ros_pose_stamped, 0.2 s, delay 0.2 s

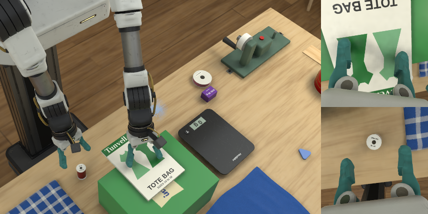R 403 -163 93, 34 2 -94, 5 -100 0, 72. L 572 -48 167, 38 -16 -91, -39 -92 0, 72. Camera 949 -476 1149, -38 47 -79, 69 72 9
right_pose: {position: {x: 0.4033, y: -0.1632, z: 0.0926}, orientation: {x: -0.985, y: -0.023, z: -0.173, w: 0.005}}
right_gripper: {position: 0.0720}
left_pose: {position: {x: 0.5716, y: -0.0476, z: 0.1672}, orientation: {x: 0.958, y: -0.192, z: 0.208, w: 0.042}}
left_gripper: {position: 0.0720}

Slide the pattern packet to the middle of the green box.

right_pose: {position: {x: 0.4026, y: -0.1632, z: 0.0929}, orientation: {x: -0.985, y: -0.023, z: -0.173, w: 0.005}}
left_pose: {position: {x: 0.5964, y: -0.0492, z: 0.1592}, orientation: {x: 0.958, y: -0.192, z: 0.209, w: 0.042}}
